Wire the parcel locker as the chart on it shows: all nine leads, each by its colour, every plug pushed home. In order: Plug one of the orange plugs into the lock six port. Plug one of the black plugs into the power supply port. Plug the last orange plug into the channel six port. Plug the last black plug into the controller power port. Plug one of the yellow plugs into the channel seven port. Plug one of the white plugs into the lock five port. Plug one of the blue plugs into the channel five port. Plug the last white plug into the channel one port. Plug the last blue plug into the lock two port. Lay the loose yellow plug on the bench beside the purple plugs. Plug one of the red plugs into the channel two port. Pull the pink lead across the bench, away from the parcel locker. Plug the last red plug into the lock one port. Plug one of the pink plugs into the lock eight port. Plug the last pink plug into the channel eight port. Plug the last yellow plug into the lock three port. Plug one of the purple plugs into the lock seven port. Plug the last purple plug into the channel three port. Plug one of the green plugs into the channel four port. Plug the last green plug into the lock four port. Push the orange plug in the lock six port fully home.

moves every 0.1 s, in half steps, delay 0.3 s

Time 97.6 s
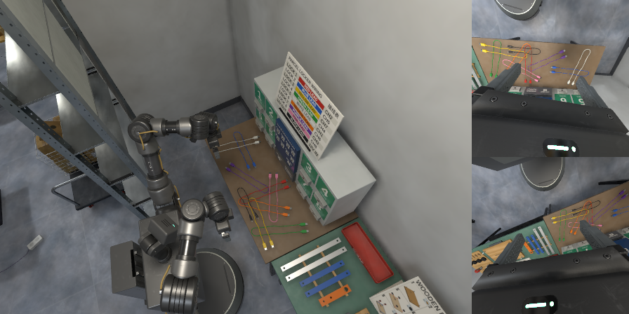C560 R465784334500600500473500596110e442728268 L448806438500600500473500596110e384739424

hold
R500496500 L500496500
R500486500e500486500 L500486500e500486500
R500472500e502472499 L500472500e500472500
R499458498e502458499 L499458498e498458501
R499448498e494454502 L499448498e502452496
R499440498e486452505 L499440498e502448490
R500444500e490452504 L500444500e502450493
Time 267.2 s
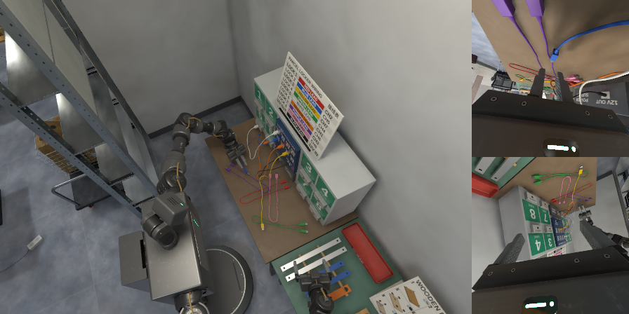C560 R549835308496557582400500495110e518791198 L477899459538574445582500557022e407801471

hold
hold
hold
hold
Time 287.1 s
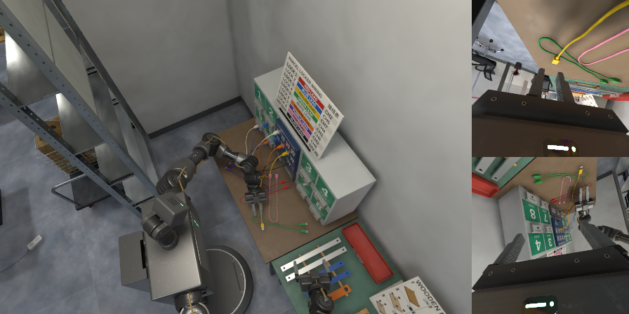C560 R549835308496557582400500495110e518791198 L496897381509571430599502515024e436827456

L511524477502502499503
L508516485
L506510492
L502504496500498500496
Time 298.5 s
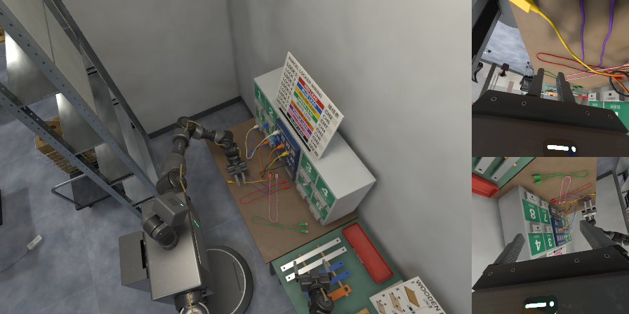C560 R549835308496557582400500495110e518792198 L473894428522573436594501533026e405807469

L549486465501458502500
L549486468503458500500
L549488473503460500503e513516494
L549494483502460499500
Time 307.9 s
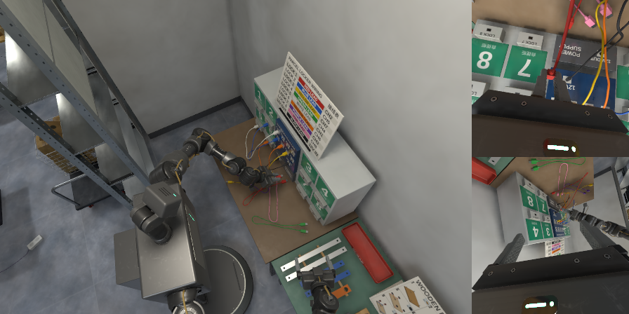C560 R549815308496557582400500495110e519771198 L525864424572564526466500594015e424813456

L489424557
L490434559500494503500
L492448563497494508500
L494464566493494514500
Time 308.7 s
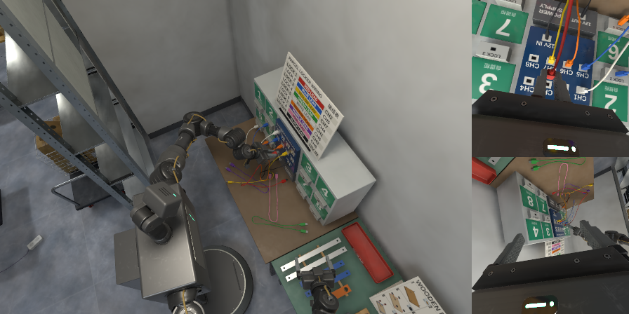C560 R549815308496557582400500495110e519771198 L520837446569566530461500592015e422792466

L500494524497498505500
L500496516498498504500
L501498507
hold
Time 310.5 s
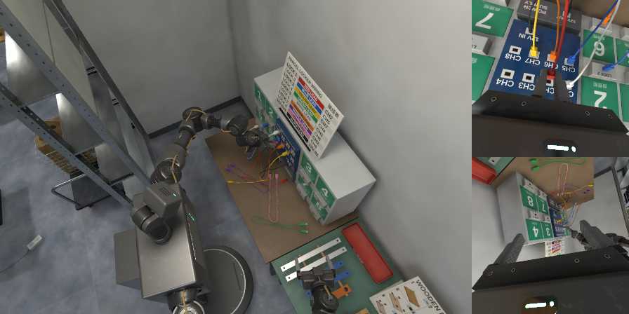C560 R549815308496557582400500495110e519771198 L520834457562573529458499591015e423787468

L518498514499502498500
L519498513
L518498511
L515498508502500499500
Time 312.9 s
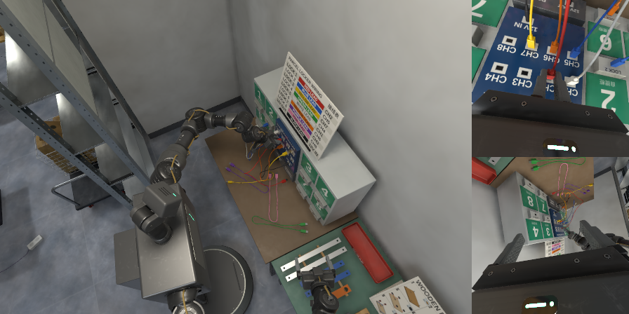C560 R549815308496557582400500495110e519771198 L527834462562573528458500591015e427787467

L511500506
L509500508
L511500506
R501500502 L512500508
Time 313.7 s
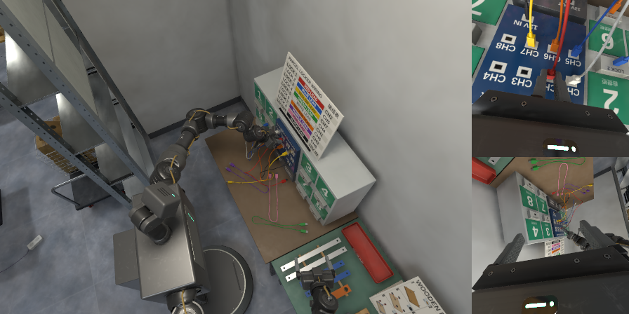C560 R549815308496557582400500495110e519771198 L528834463561574528458500591015e429788467

L512500508
hold
hold
hold
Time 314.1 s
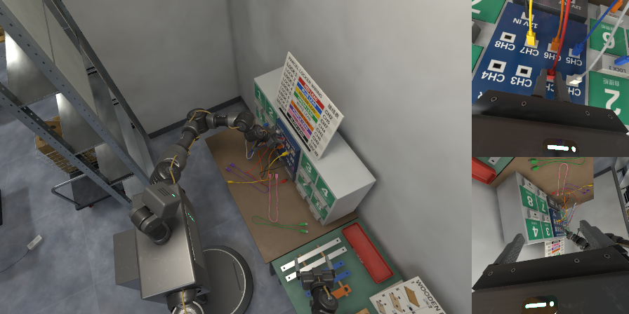C560 R549814308496557582400500495110e518771198 L529834463561574528458500591015e429788466

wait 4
L508500506
L507500505
L503500503
L500500500
L497500500
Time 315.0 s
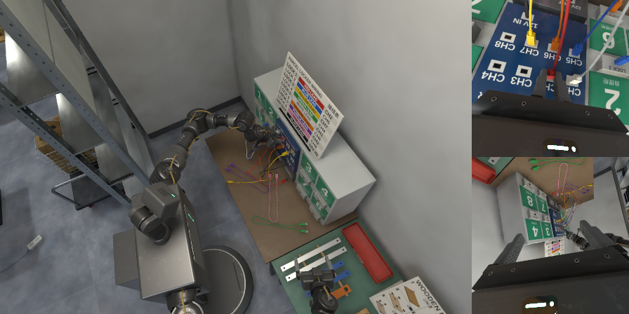C560 R549814308496557582400500495110e518771198 L529834463561574528458500591015e429788466

L493502498
hold
hold
hold
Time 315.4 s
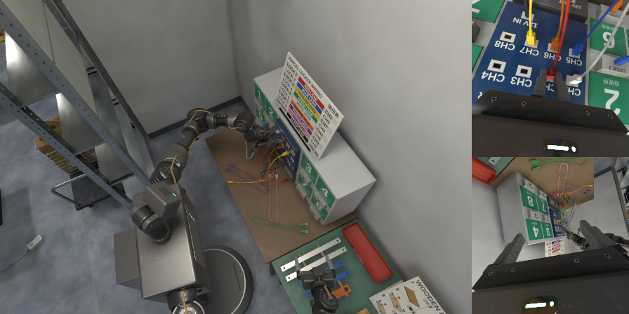C560 R549815308496557582400500495110e518771198 L529834463562573529458500591015e429788467

hold
hold
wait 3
L493500498500502503514
L493500498500502503513
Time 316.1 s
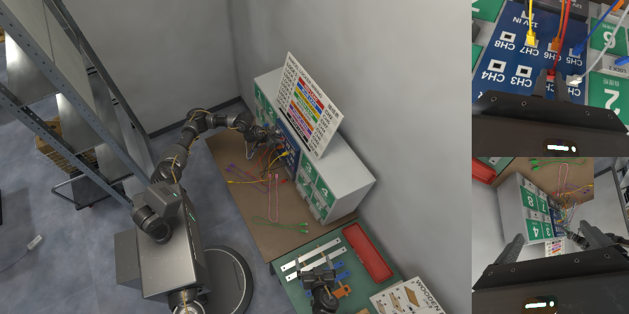C560 R550815308496557582400500495110e518771198 L529834463562573529458500591015e428788467

hold
L496498498500500500500
hold
L500502500
hold
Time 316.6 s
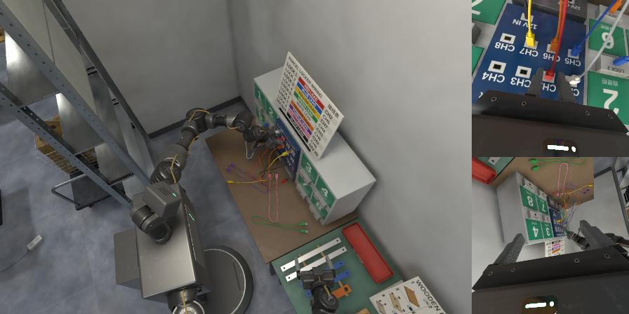C560 R549815308496557582400500495110e519771198 L528834463562573528459500591028e428788467

hold
hold
L495492497
L488486495
L481474490
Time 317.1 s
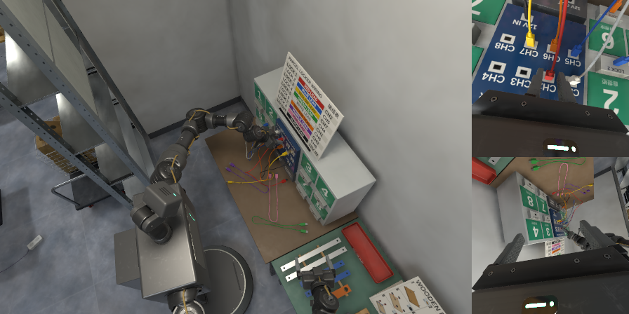C560 R549815308496557582400500495110e519771198 L528834463562573528459500591028e427788467

L477470486
L476470476500500497500
L478482466502502496500
L492508448503506492500
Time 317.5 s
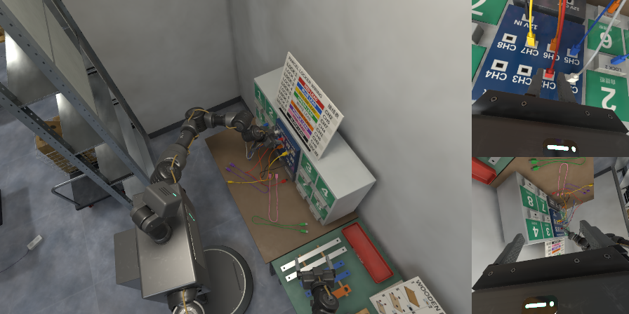C560 R549815308496557582400500495110e518771198 L527833462562573528459500591028e427786467

L510534433505510490503
L522552422505512488500
L524552421505512488500
L521554421505512485495
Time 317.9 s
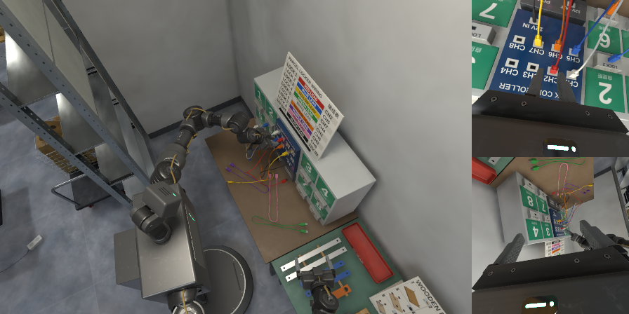C560 R549815308496557582400500495110e518771198 L523828456565571528460500592028e425785468

L518552420505512485494e489560478
L514556424505508488500
L512560431504502489500
L502570451500488494500
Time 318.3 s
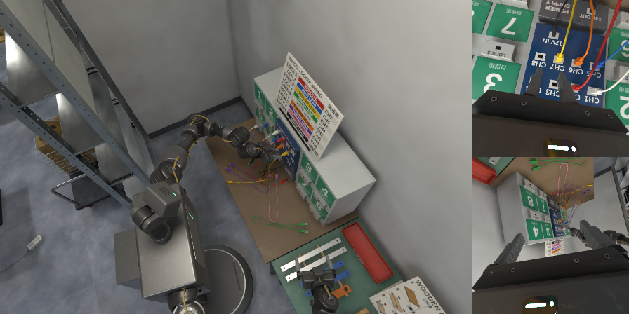C560 R549815308496557582400500495110e518771198 L527838441572564525467500594031e426796464

L492576470498474501500e513560460
L487580479495466507500
L484582482494462508500
L484584482494462508500
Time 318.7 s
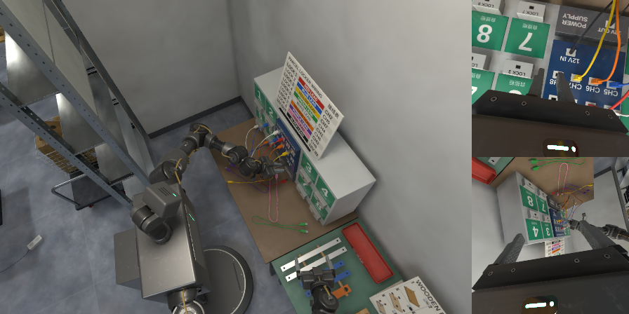C560 R549815308496557582400500495110e518771198 L529849428577559525470500595025e425809458

L484582482497462508500
L484582482497462508500
L483584483497460508500
L482578489494460508500
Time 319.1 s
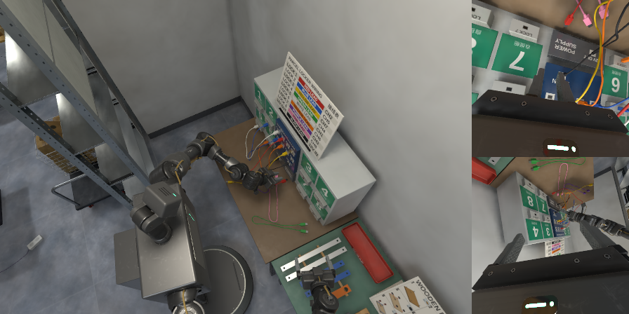C560 R549815308496557582400500495110e519771198 L527864424567563539449501586025e431818450

L482568495492462507500
L481558506493462504500
L482550516493462504500
L483546526493460504500
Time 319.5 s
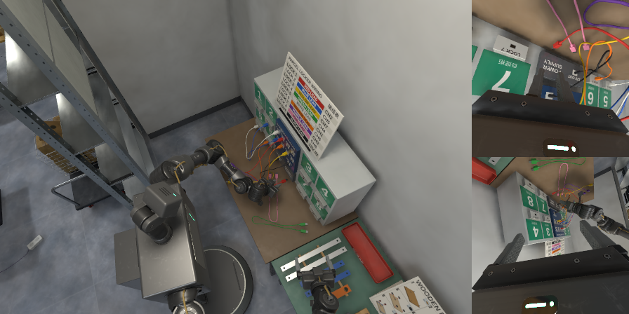C560 R549815308496557582400500495110e519771198 L523882421549568554427500568025e441824441

L480546528493460504500
L481544527493462504500
L481540524493464504500
L484536522494466502500
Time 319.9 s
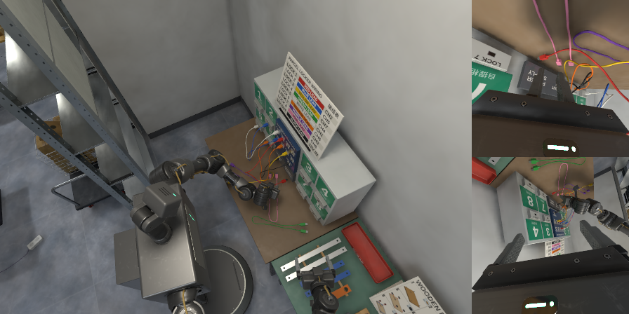C560 R549815308496557582400500495110e518771198 L520891423535572560413501550025e441832431

L486532520496470501500
L489528518496476501500
L490524516496480501500
L492520509496482501500
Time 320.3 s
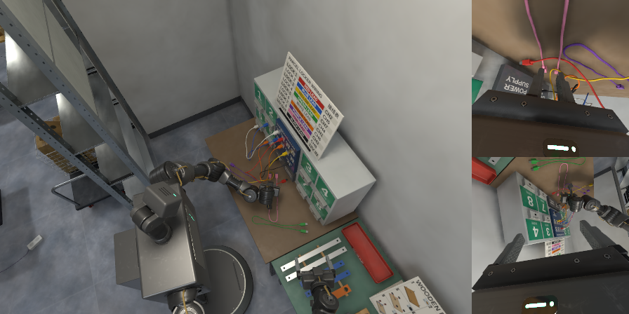C560 R549815308496557582400500495110e518771198 L516901428515576563403500523025e441837423

L494516508497486500500
L495510504497490500500
L497506503
hold
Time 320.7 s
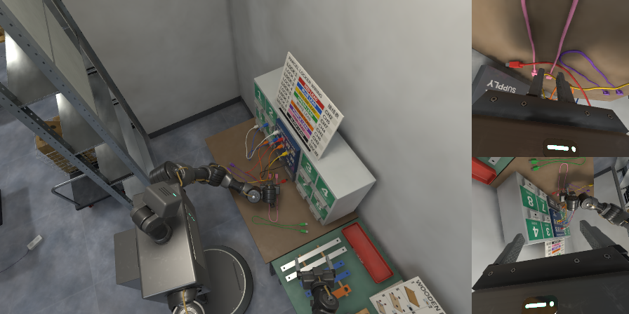C560 R549815308496557582400500495110e518771198 L515906432505578562400500509025e442840417

hold
hold
hold
hold
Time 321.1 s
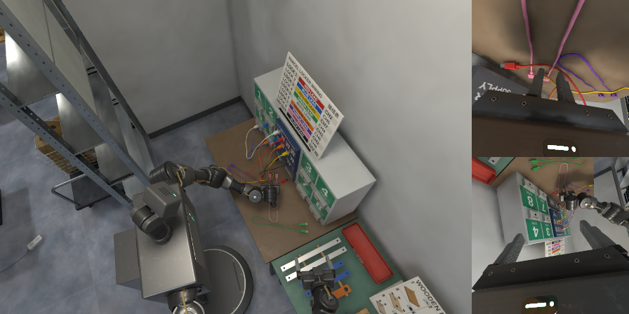C560 R549815308496557582400500495110e518771198 L514907432502579561400500504025e442841416

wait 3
L500500506500500500503
L501502510500500500493
L500506516
L499508517500500500491
L499512517
L500512516
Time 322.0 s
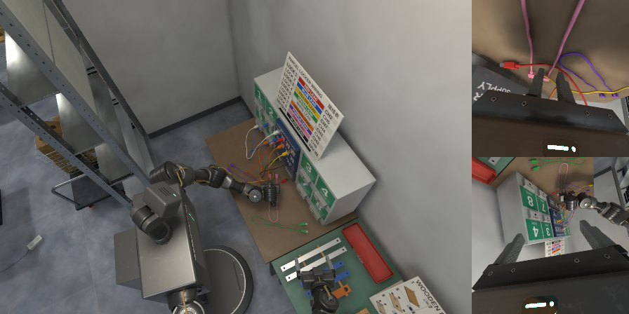C560 R549815308496557582400500495110e518771198 L514908433502579561400500504023e442841416

L502510509
L502506506
hold
hold
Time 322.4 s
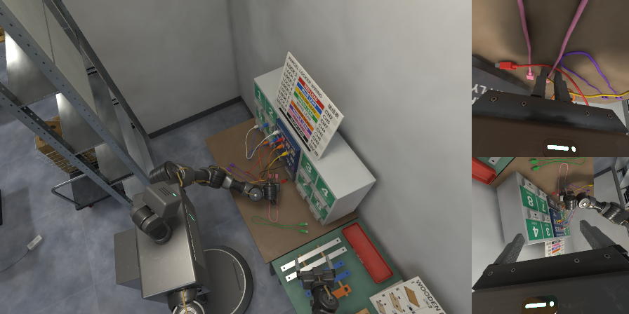C560 R549815308496557582400500495110e518771198 L514910436502579561400500504016e442841415

L500500500
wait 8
L500500500500500500484
hold
hold
hold
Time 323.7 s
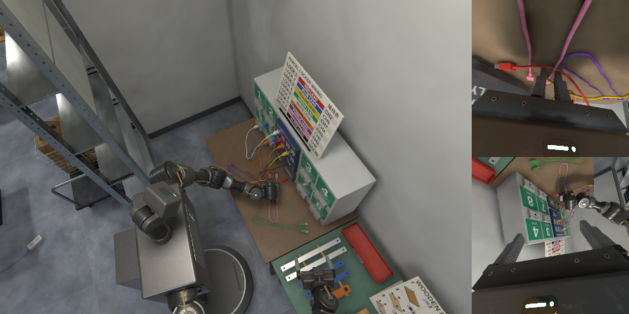C560 R549815308496557582400500495110e518771198 L514910437502579561400500504016e442841415

hold
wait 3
L499494498
L498488494
L498482489
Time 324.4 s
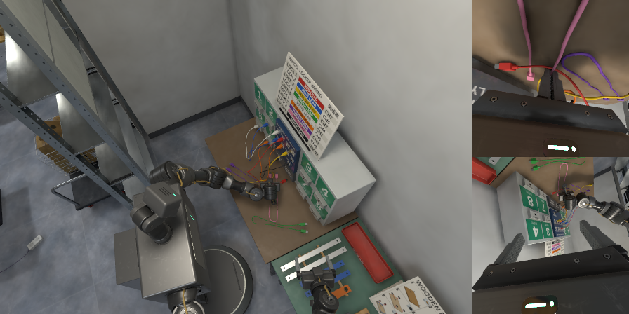C560 R549815308496557582400500495110e518771198 L514911437502579561400500504003e442841415

L500480482
L500480473
L499482466
L500484460
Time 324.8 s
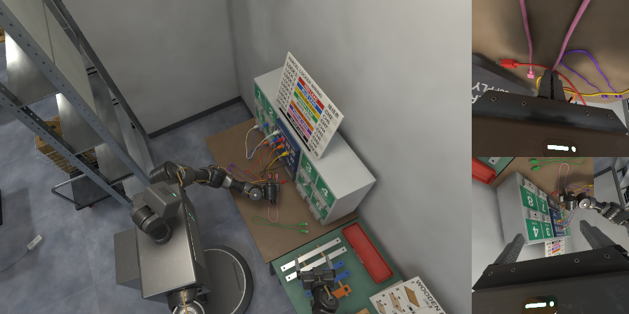C560 R549815308496557582400500495110e518771198 L514908435503579561400500504003e442841416

L501484459
L501486459
L501490459
L503496458
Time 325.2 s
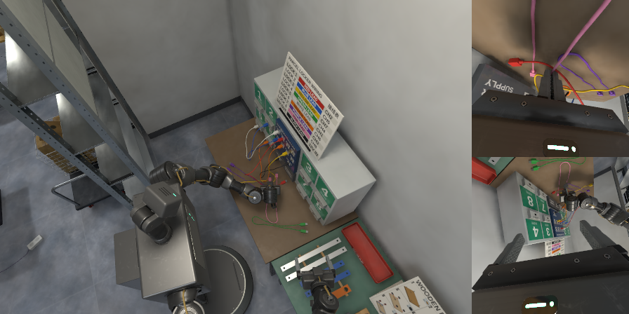C560 R549815308496557582400500495110e518771198 L514905430503579561400500504003e443840416

L507500457
L508504458
L508506464
L505504469
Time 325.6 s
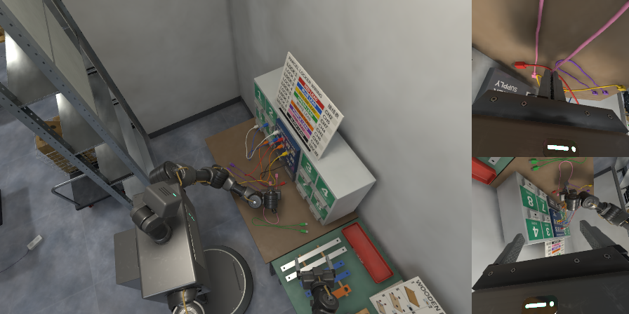C560 R549815308496557582400500495110e519771198 L514903422502579561400500504003e445839415

L503502473
L500502482
L501502489
hold
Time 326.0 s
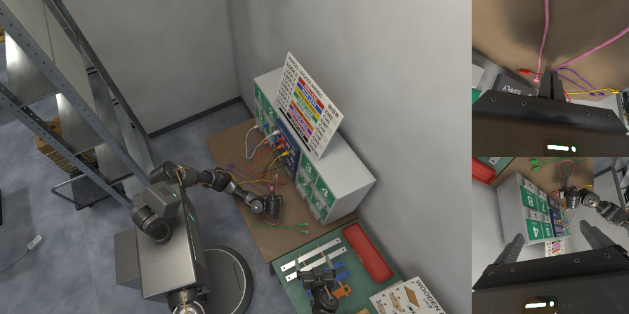C560 R549815308496557582400500495110e518771198 L516904414502579561400500504003e449840411

L502500499
L500500500
hold
hold
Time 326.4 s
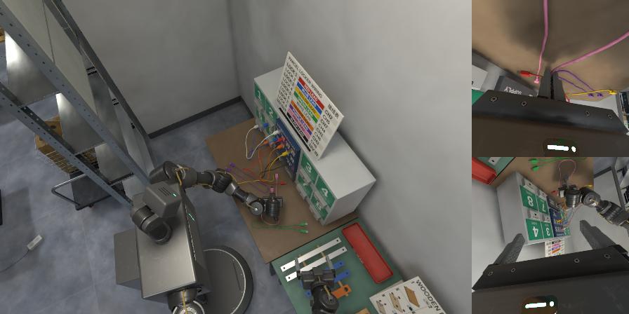C560 R549815308496557582400500495110e518771198 L516904412502579561400500504003e449840409

hold
hold
hold
hold
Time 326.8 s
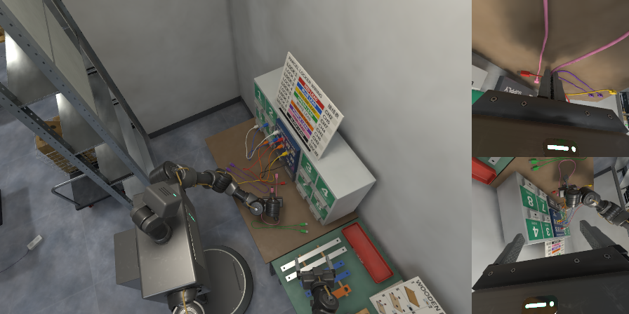C560 R549815308496557582400500495110e518771198 L516904412502579561400500504003e450840409

hold
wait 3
L497500497500502500500
L493500495500506500500
L489500494500514500500
